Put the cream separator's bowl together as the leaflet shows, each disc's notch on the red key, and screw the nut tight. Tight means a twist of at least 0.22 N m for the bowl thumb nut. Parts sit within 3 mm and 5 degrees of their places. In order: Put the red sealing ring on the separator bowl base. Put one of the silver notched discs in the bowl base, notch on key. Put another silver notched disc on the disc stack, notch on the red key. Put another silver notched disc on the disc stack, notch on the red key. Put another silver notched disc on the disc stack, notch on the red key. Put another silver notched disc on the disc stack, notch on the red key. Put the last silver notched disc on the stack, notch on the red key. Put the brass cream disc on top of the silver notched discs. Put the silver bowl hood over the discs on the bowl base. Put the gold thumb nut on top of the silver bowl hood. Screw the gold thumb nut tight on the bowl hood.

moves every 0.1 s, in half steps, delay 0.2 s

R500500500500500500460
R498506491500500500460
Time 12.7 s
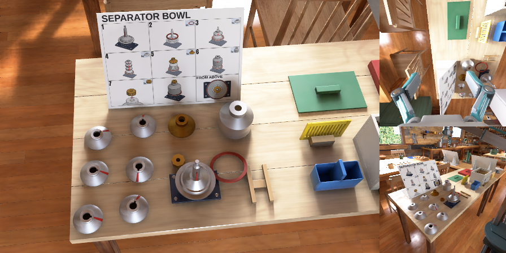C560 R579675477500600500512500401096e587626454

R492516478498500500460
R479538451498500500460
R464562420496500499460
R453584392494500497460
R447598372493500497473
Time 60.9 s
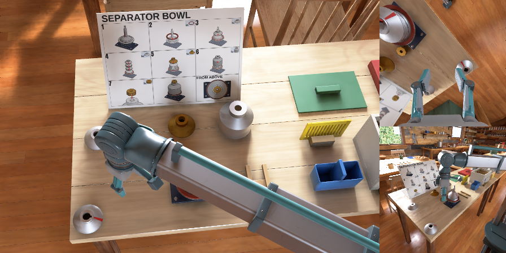C560 R466740353500600500443500418056e488684342

R389590461
R418584472
R452568483
R477552492
hold
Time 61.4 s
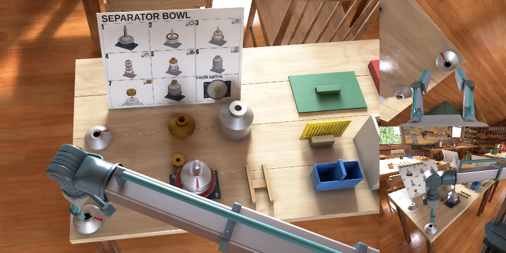C560 R441757344500600500443500418056e464700335

hold
R498506500
hold
R500502500
hold
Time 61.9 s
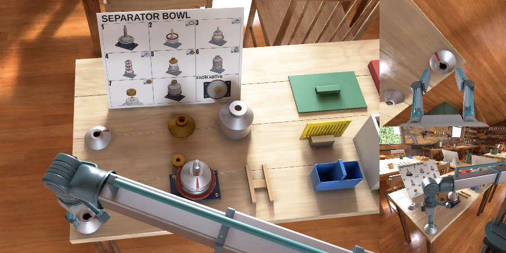C560 R438764343500600500443500418056e461705335

R500502500
R500510500
R500522500
R500536500
R500546500
R500542500
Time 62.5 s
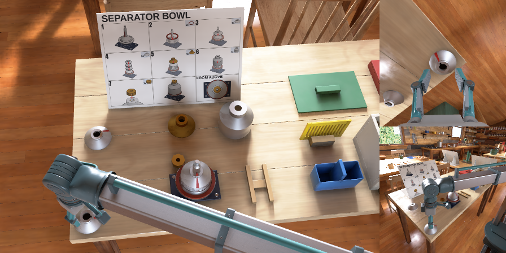C560 R438765343500600500443500418056e461707335

R498532500
hold
R500510500
hold
hold
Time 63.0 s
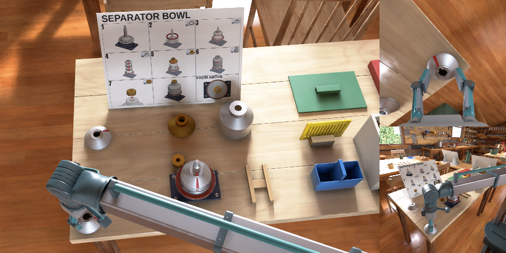C560 R438773343500600500443500418056e461713335

hold
R500500500500500500460
R500500500500502500460
R500500500500502500460
hold
R500500500500500500460
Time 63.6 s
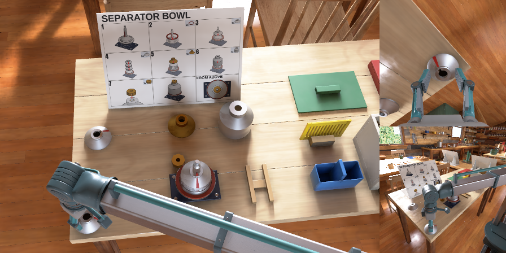C560 R438773343500600500443500418055e461714335

R500500500500500500463
hold
hold
hold
R500492500500502500500
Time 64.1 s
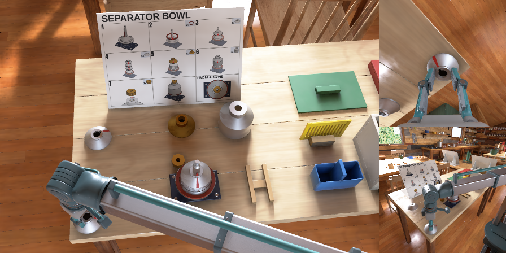C560 R438773343500600500442500419036e461713334

R500478500500508500500
R511450504500520500500
R530420512500534500500
R559396521500546500500
R590386531500556500500
R611384537500560500500
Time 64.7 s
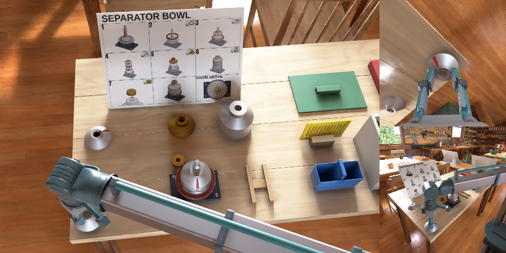C560 R439767344500600500435500424036e462708335

R622384541500562498500
R624384542500562498500
R626386544500564498500
R628390544500564500500
R634396545500566500500
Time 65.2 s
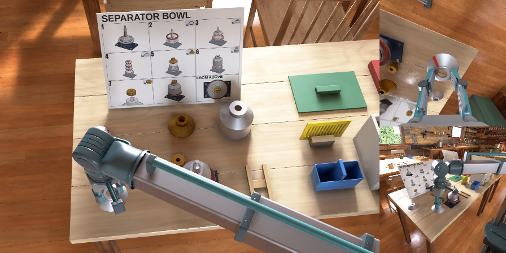C560 R459744350500600500411500454036e482688340

R640408547500566500500
R647422550500566498500
R649448550500564498500
R647474550500562498500
R626504542500556500500
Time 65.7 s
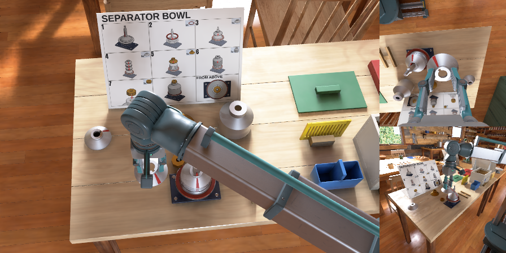C560 R485725359499600500400499497036e507671347

R600528533500548500500
R565540522500538500500
R534540513500526498500
R515528507
hold
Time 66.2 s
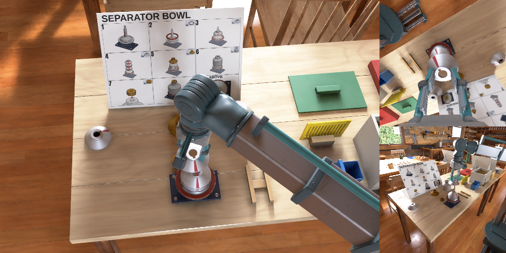C560 R509725367499600500406500533036e529671353

R502508500500502500500
hold
hold
hold
R498502500
